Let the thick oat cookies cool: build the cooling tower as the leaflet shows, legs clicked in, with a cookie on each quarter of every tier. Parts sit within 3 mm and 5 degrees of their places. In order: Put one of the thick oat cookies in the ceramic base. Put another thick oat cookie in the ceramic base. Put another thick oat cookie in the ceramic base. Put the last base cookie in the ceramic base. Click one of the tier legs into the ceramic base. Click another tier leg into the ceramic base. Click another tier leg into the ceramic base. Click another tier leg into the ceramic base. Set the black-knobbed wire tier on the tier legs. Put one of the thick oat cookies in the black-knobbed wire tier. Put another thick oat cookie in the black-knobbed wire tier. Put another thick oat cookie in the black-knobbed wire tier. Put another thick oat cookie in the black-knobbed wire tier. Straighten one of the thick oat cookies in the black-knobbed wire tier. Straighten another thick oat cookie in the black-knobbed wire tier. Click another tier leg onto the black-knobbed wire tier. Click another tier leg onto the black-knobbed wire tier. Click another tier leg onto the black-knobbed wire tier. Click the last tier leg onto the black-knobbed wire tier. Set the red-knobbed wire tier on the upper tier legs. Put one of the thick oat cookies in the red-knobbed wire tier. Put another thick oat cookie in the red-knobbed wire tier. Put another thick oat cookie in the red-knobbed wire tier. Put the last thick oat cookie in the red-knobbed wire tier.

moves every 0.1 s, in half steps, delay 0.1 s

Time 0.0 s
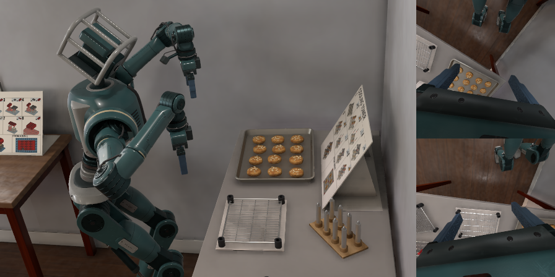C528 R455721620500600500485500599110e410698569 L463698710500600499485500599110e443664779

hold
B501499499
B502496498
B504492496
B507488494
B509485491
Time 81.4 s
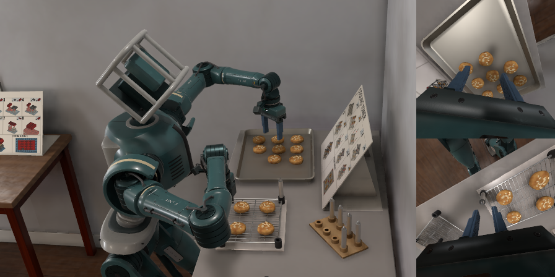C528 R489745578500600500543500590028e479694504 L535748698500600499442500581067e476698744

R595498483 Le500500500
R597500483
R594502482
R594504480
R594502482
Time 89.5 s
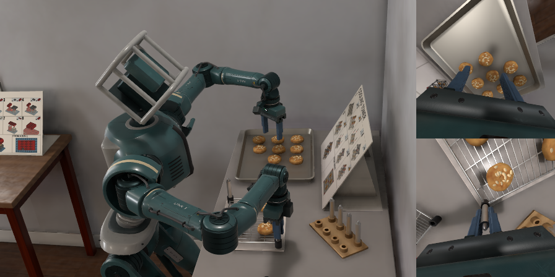C528 R525764573500600500543500590014e485704509 L535748698500600499442501581067e476698744

hold
hold
hold
hold
R499502502500500500514
hold
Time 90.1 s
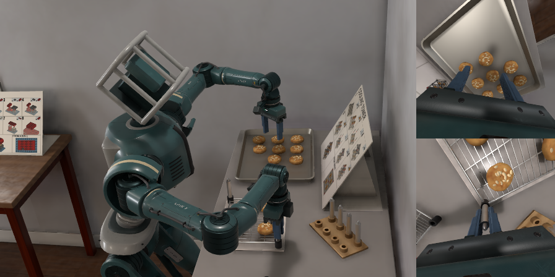C528 R525764573501600500543500590014e485704509 L535748698500600499442500581067e476698744

hold
hold
hold
hold
R500492500
R500484500
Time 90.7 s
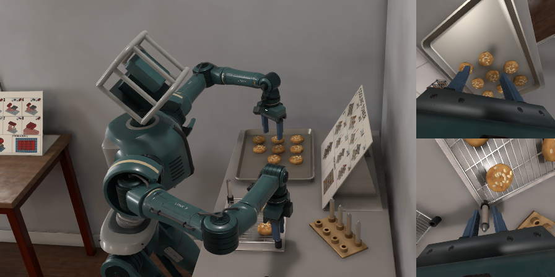C528 R524763573500600500543500590028e485704509 L535748698500600499442500581067e476698744

R500470500
R500456500
R499440498
R494432491500500500504
R481444466
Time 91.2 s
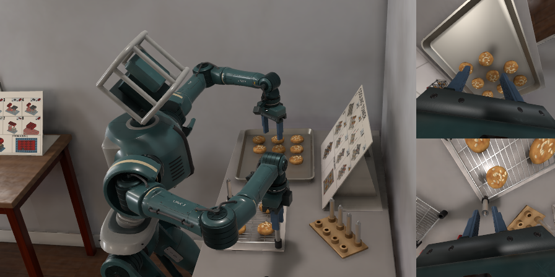C528 R524750572501600500543500590032e484698508 L535748698500600499442500581067e476698744

R469464438
R465486420
R462500417
R461508415
R461508415501500502504
